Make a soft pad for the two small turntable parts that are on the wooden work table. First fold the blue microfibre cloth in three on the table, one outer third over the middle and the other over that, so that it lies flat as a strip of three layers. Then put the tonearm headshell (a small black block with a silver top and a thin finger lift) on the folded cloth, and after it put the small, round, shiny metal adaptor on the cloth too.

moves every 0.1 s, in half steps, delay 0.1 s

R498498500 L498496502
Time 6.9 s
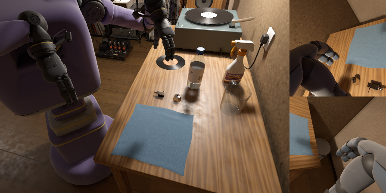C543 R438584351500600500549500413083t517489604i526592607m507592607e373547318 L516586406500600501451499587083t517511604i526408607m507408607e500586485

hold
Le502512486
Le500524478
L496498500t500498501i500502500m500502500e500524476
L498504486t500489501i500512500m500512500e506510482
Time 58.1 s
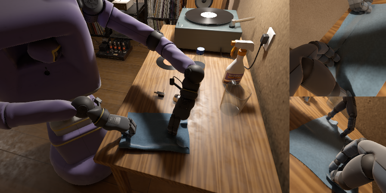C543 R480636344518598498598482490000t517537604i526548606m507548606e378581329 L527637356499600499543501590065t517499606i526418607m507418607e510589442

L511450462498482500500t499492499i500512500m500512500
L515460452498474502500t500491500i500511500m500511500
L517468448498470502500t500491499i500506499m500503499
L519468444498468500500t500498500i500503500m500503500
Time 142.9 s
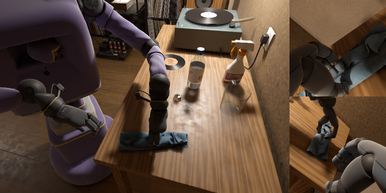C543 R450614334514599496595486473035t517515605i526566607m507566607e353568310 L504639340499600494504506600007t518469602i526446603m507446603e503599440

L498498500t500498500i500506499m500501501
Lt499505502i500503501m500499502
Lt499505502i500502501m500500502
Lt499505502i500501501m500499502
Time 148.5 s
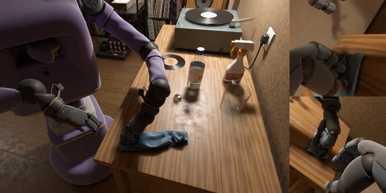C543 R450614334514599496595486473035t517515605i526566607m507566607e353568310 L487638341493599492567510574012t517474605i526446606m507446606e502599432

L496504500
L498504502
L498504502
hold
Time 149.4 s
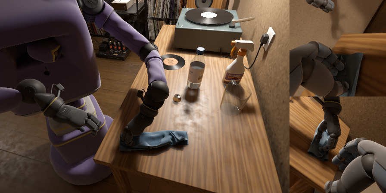C543 R450614334514599496595486473035t517515605i526566607m507566607e353568310 L485638339496600495568507573041t517487606i526430607m507430607e501599428

L482508486510500492500t502536488i500482499m500481499
L482502484508500492500m500490499
L482500486506500494500t500498501
L486502488t499487507i500499500
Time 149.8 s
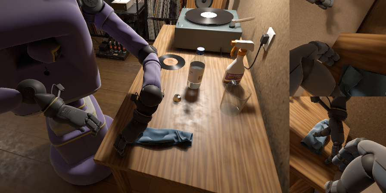C543 R450614334514599496595486473035t517515605i526566607m507566607e353568310 L481639335502600502568497573083t518527596i526408606m507408606e500598422

L490502492t499485507
Lt499489505
Lm500499500
hold
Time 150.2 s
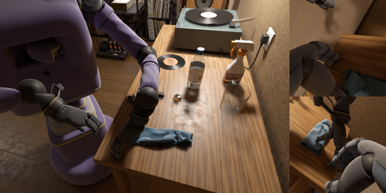C543 R450614334514599496595486473035t517515605i526566607m507566607e353568310 L480639334502600502568497573083t517513604i526408606m507408606e499598421

hold
hold
Rt500488500i500512500m500512500 L498478502
Rt500479500i500524500m500523500 L502456504502496500500
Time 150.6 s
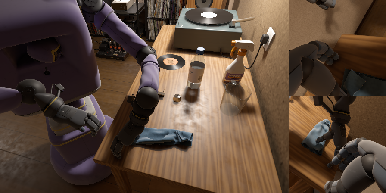C543 R450614334514599496595486473039t517513606i526567607m507567607e353568310 L480638334502600503568497573083t517511604i526408606m507408606e499598420

Rt500478500i500525500m500522500 L520446508500480500500
Rt500483498m500516499 L538456511498462500500m500501500
L550468515498450500500
L558476517500444500500
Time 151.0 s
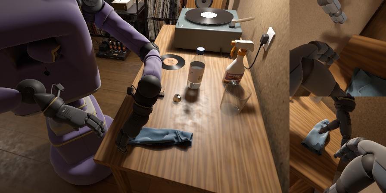C543 R450614334514599496595486473083t517491605i526591607m507591607e353568310 L487629336501600502548498588083t517511604i526408606m507408606e503595426

Ri500501500m500501500 L560480517500442500500
L560480515498440500500
L560482517498440500500
L558484517498440500500
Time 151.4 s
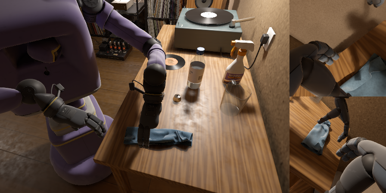C543 R450614334514599496595486473083t517489604i526592607m507592607e353568310 L501625339500600501506499600083t517511604i526408606m507408606e506594434

L552488513498440500500
L546494509500440500500
L542500507500440500500
R500498502 L536502507500440500500
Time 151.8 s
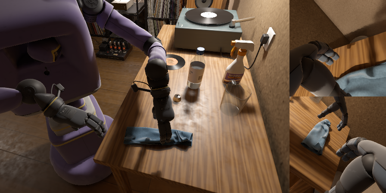C543 R450614334514599496595486473083t517489604i526592607m507592607e353568310 L512625341500600501462499593083t517511604i526408606m507408606e506595436

R512498510500496502500 L536502507500440498500
R528498520502490506500 L536504505500440498500
R550502527502486508500 L536506505500440500500
R567506531502486508500 L536504505500440500500
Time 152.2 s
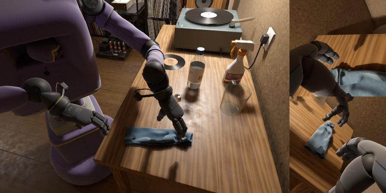C543 R456615338510599498597490479083t517489604i526592607m507592607e361566313 L520626342500600500426500567083t517511604i526408606m507408606e503598433

R572514529500488508500 L534504505502440500500
R572518525500488506500 L534504505502442500500
R572520523500488504500e569526553 L534504505500442500500
R572522523500490504500e569534563 L534504505500442500500
